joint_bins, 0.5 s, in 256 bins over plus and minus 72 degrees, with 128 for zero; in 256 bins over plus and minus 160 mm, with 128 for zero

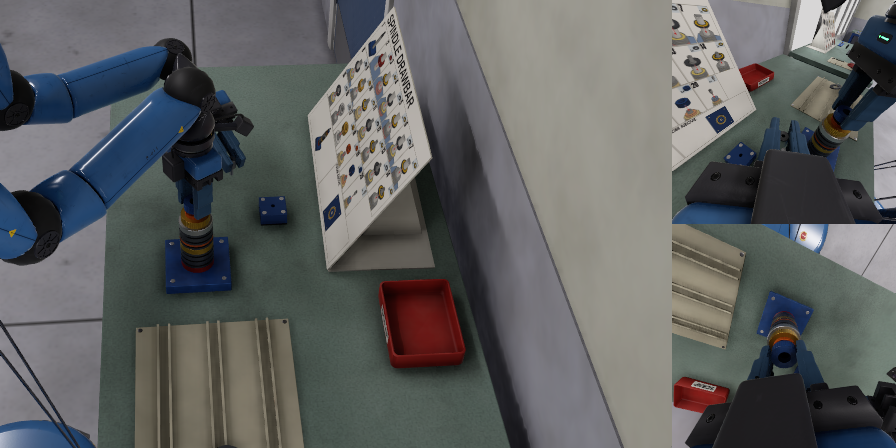R joints -45 29 73 0 -103 -167, 450 160 1022, 0 -1 -100, -53 85 0, 35. L joints 34 10 76 70 -95 -97, 518 259 1019, 43 -83 -34, -89 -46 0, 14. Torso joints 845. Base. Camera 452 -1013 2175, 14 69 -71, 99 -13 6

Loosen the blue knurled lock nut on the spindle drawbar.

128 128 128 128 128 128 127 128 128 128 128 128 128 1 128 128 128 128
